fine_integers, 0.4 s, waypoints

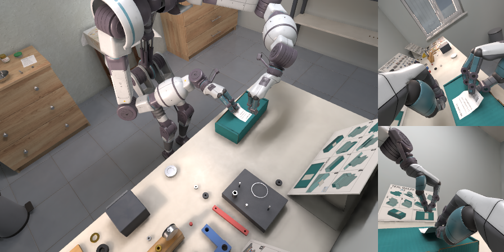R 562 -37 101, 80 2 -60, 53 -51 68, 0, tips 21 50 152, 30 63 155, 6 65 153. L 659 -27 141, 0 -14 -99, 2 99 -14, 0, tips 20 -54 152, 29 -64 155, 6 -61 152. Base. Camera 946 -709 907, -47 44 -77, 76 64 -10
56151,-3749,10106,21556,12369,10884,0,2120,4962,15249,3017,6347,15462,603,6492,15341,65928,-2725,14124,259,31332,-2193,0,2008,-5391,15152,2882,-6447,15455,629,-6147,15212,0,0,0

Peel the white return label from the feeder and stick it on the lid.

56161,-3727,10143,21557,12371,10888,0,2319,5519,15106,2964,5723,15233,603,6514,15336,65544,-2792,13670,253,31337,-2202,0,2570,-8387,13716,2882,-4099,14342,681,-5485,14868,-14,-7,1
